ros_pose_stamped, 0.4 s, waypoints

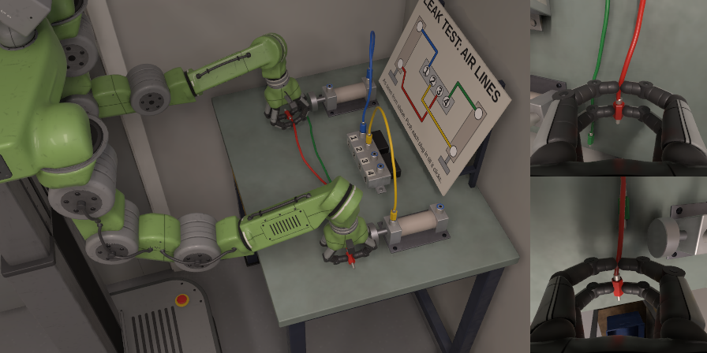R 577 -243 42, 16 11 -98, 99 -9 15, 0, tips 19 -9 130, 18 7 130, -18 11 128, -18 -13 129. L 571 204 35, 19 -6 -98, -98 -12 -18, 0, tips 19 9 130, 18 -7 130, -18 -13 129, -18 13 129. Base. Camera 261 -998 1316, 11 62 -77, 96 -26 -6
right_pose: {position: {x: 0.5769, y: -0.2426, z: 0.0419}, orientation: {x: 0.732, y: 0.675, z: 0.094, w: 0.013}}
right_gripper: {position: 0.0000}
right_thumb: {thumb_x: 0.0190, thumb_y: -0.0089, thumb_z: 0.1299}
right_index: {index_x: 0.0184, index_y: 0.0069, index_z: 0.1300}
right_middle: {middle_x: -0.0184, middle_y: 0.0109, middle_z: 0.1283}
right_ring: {ring_x: -0.0184, ring_y: -0.0134, ring_z: 0.1294}
left_pose: {position: {x: 0.5709, y: 0.2039, z: 0.0348}, orientation: {x: -0.743, y: 0.662, z: -0.091, w: 0.038}}
left_gripper: {position: 0.0000}
left_thumb: {thumb_x: 0.0188, thumb_y: 0.0089, thumb_z: 0.1302}
left_index: {index_x: 0.0184, index_y: -0.0067, index_z: 0.1302}
left_middle: {middle_x: -0.0184, middle_y: -0.0125, middle_z: 0.1289}
left_ring: {ring_x: -0.0184, ring_y: 0.0129, ring_z: 0.1294}
base: {forward: 0.0000, left: 0.0000, turn_left: 0.000}

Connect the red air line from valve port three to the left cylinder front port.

right_pose: {position: {x: 0.6049, y: -0.1942, z: 0.0751}, orientation: {x: 0.776, y: 0.573, z: 0.264, w: 0.008}}
right_thumb: {thumb_x: 0.0188, thumb_y: 0.0073, thumb_z: 0.1178}
right_index: {index_x: 0.0184, index_y: -0.0191, index_z: 0.1090}
right_middle: {middle_x: -0.0184, middle_y: -0.0115, middle_z: 0.1119}
right_ring: {ring_x: -0.0184, ring_y: 0.0116, ring_z: 0.1119}
left_pose: {position: {x: 0.5926, y: 0.2164, z: 0.0637}, orientation: {x: -0.800, y: 0.541, z: -0.249, w: 0.068}}
left_thumb: {thumb_x: 0.0188, thumb_y: -0.0087, thumb_z: 0.1174}
left_index: {index_x: 0.0184, index_y: 0.0188, index_z: 0.1097}
left_middle: {middle_x: -0.0184, middle_y: 0.0114, middle_z: 0.1124}
left_ring: {ring_x: -0.0184, ring_y: -0.0117, ring_z: 0.1123}
